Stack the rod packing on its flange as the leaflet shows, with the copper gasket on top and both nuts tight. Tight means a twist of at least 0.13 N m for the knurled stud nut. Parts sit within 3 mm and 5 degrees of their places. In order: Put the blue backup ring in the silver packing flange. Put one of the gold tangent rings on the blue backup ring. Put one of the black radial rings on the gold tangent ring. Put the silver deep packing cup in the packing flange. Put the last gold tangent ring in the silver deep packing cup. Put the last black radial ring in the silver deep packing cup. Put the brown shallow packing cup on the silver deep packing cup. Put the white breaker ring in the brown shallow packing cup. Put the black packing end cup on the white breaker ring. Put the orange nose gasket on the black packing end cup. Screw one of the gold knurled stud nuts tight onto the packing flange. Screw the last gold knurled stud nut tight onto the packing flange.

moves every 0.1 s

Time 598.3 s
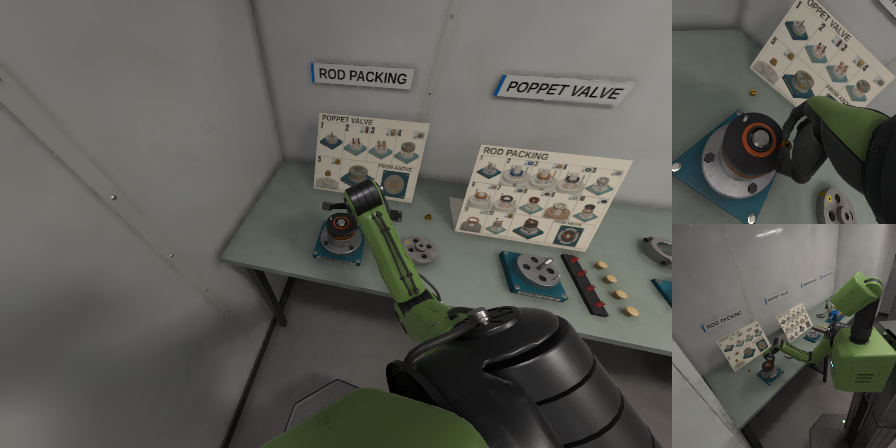C549 R513633369501600501510499599005t516533608i520560609m507544572r490541564e547627295 E474549

Rt506509495
Ri501491495
Rt501499499i500502499
Rt500498499i499505499
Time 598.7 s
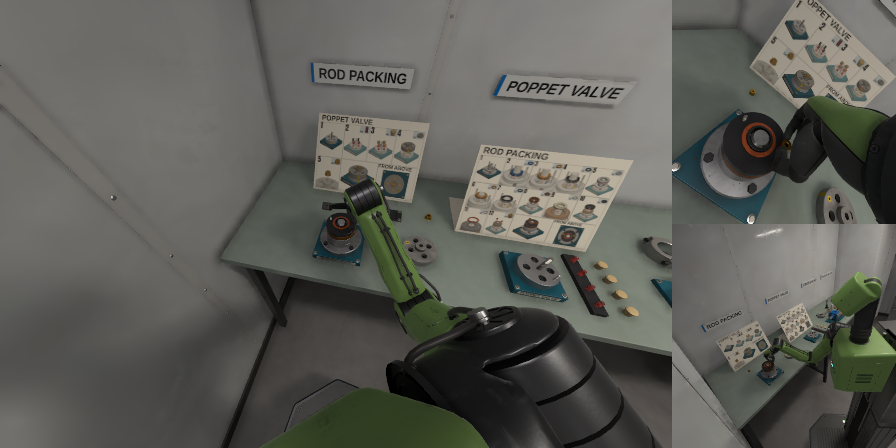C549 R514633369501600501510499599006t520532607i518561609m507544572r490541564e547627295 E474549

Rt500497499
Rt496498500i503503500
Rt491500500i508500500
Rt488502500i511497500
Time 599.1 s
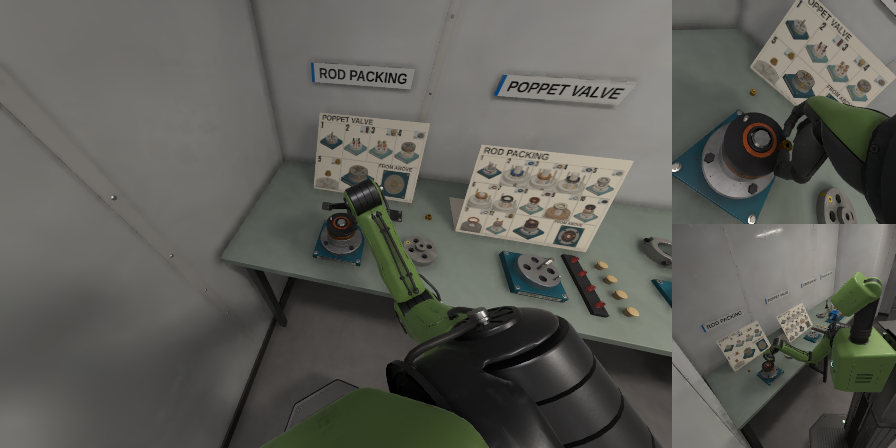C549 R514633369501600501510499599010t513530606i524564609m507544572r490541564e547627295 E474549

Rt490503500i508495500
Rt497505499i503494499
Rt503509499i497491498
Rt507511497i494490496
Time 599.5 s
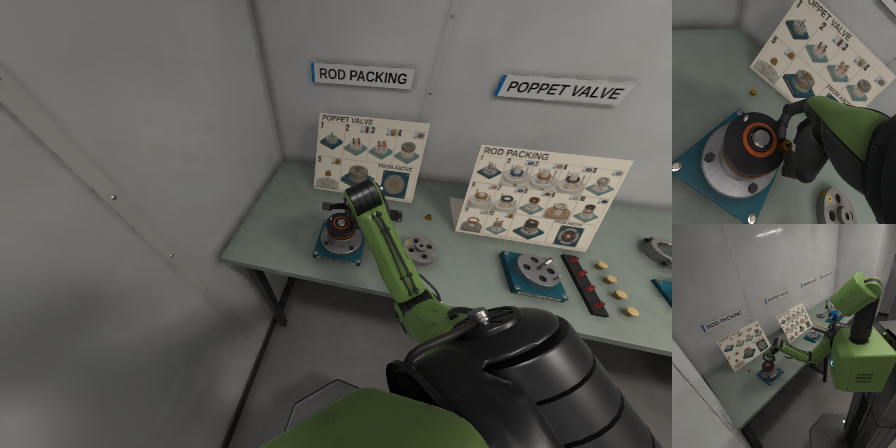C549 R514633369501600501510499599001t508534607i527555607m507544572r490541564e547627295 E474549

Rt508509498
Rt507508497
Rt507507496i496494496
Rt508508496
